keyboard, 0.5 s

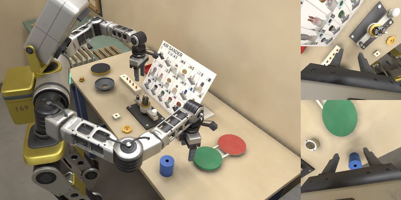R 152 822 727, 0 100 0, 22 0 -98, 75. L -51 766 1179, 1 100 0, -47 0 -88, 46. Base. Camera 934, 0 62 79, 100 0 0

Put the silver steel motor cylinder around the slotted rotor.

R> f29 w107 L> a30 f5 w107 q16
